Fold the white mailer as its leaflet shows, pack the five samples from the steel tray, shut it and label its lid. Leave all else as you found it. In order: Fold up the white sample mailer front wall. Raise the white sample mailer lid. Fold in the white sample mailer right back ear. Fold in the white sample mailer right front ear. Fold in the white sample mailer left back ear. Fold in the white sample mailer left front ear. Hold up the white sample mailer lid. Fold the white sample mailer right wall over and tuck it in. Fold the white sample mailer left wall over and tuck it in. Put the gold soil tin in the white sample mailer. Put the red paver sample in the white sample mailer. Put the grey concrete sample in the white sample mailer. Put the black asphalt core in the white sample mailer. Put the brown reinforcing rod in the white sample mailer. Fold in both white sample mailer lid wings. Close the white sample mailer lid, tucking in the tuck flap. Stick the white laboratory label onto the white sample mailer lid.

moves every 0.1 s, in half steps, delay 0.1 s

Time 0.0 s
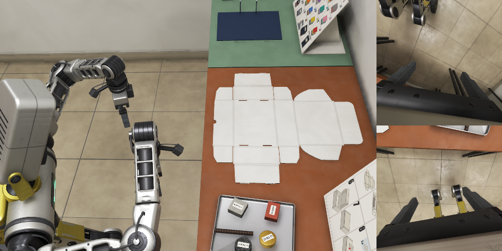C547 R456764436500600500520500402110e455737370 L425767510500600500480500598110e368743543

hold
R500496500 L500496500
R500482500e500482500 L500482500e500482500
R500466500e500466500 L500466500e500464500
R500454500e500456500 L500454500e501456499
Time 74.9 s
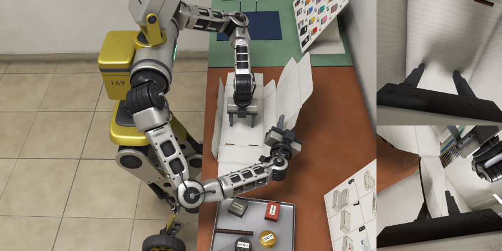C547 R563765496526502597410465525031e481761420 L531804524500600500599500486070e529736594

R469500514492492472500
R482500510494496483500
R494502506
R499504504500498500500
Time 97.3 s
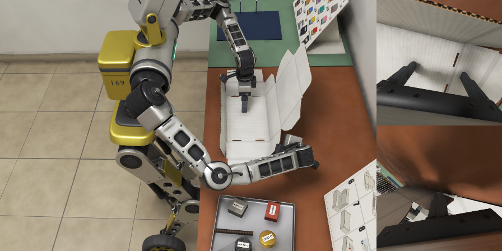C547 R558797489482568571472566430000e501752427 L535804557500600500506500600109e514734624

R479496504503496489500
R480496506500496489500
R482494507500496489500
R483492508501496487500
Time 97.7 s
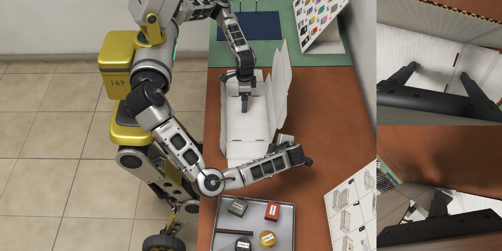C547 R554796490486569571479568430000e495753423 L535804557500600500506500600109e514734624

R483492511501496487500
R484492513500496489500
R486494517501496490500
R487494518501496490500
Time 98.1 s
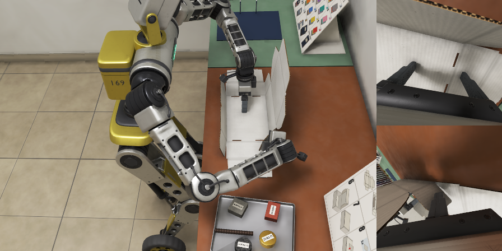C547 R550794493491570571488570430000e492754420 L535804557500600500506500600109e514734624

R487494518499498490500
R489496520499498490500
R490498521499498490500
R493500521499498490500
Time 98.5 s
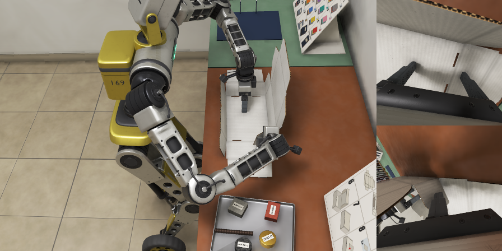C547 R548793497495571570494570429000e490754419 L535804557500600500506500600109e514734624

R496500521500500492500
R497498523500500492500
R498498524499504493500
R501500524499510499500
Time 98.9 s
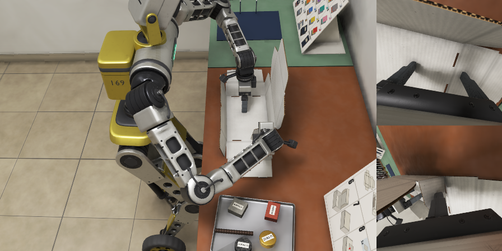C547 R547793501500572570499570428000e489755420 L535804557500600500506500600109e514734624

R501502524499512501500
R504502524499512501500
R507502524497510500500
R510504524499512499500
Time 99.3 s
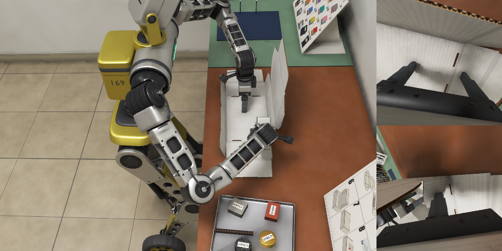C547 R547793506506573568493569428000e490757422 L535804557500600500506500600109e514734624

R511504523500512500500
R513506521499512501500
R515508521499512501500
R515508518499510501500
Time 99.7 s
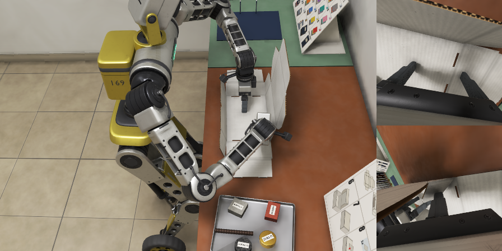C547 R549794511512574567486568428000e491758425 L535804557500600500506500600109e514734624

R510506510497506500500
hold
R501502501
hold
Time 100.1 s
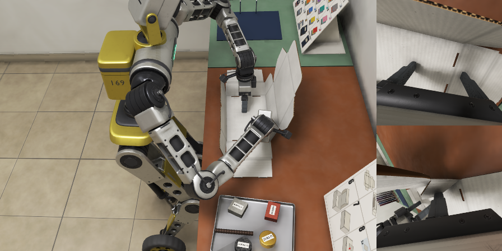C547 R551794513515574565484567427000e492759426 L535804557500600500506500600109e514734624

hold
hold
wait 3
R503504500
R503506500
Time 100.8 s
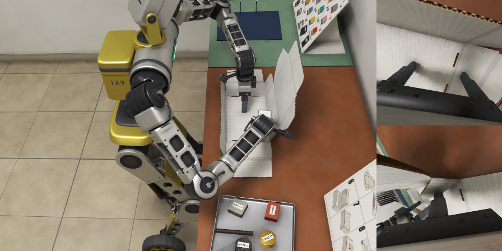C547 R551794513515574565484567427000e492759426 L535804557500600500506500600109e514734624

hold
hold
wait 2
R494498489501494501500
R487496479503488500500
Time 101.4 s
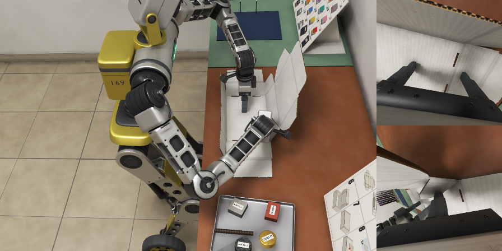C547 R551795513514574565484567427000e491759426 L535804557500600500506500600109e514734624

R485494473503484500500
R486496472503484500500
R493496470504484501500
R496498467504484501500
